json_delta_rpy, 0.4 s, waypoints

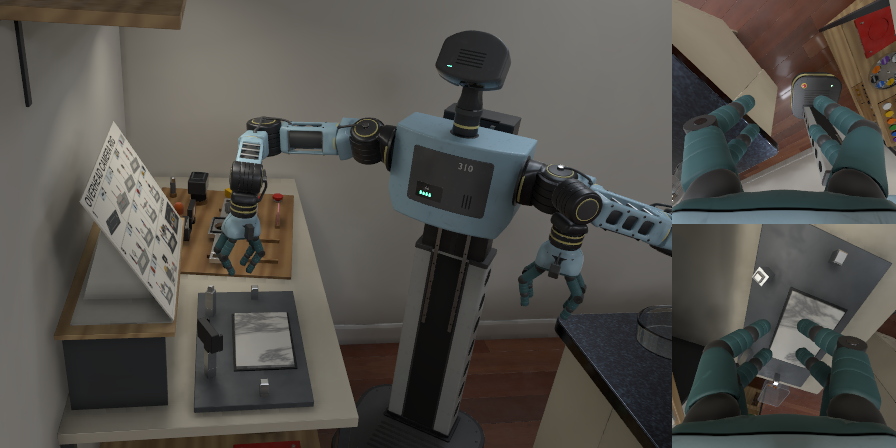R 444 -374 186, 8 -3 -100, -84 54 -8, 27, tips 19 -21 131, 19 21 131, -19 21 131, -19 -22 131. L 361 300 300, 0 0 -100, 0 -100 0, 60, tips 19 38 131, 19 -38 131, -19 -37 131, -19 38 131. Base. Camera 1510 353 978, -81 -37 -46, -46 89 9

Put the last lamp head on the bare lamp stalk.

{"right": {"position": {"x": -127.6, "y": -119.3, "z": -10.5}, "rotation": {"roll": 1.6, "pitch": 2.3, "yaw": -14.0}, "grip": 0.26, "thumb": {"thumb_x": 0.0, "thumb_y": -0.9, "thumb_z": 0.0}, "index": {"index_x": 0.0, "index_y": 1.0, "index_z": 0.0}, "middle": {"middle_x": 0.0, "middle_y": 1.0, "middle_z": 0.0}, "ring": {"ring_x": 0.0, "ring_y": -1.0, "ring_z": 0.0}}, "left": {"position": {"x": 0.1, "y": 0.0, "z": 0.0}, "rotation": {"roll": 0.1, "pitch": -0.1, "yaw": 0.0}, "thumb": {"thumb_x": 0.0, "thumb_y": 0.3, "thumb_z": 0.0}, "index": {"index_x": 0.0, "index_y": 0.7, "index_z": -0.5}, "middle": {"middle_x": 0.0, "middle_y": -0.4, "middle_z": 0.0}, "ring": {"ring_x": 0.0, "ring_y": 0.4, "ring_z": 0.0}}}
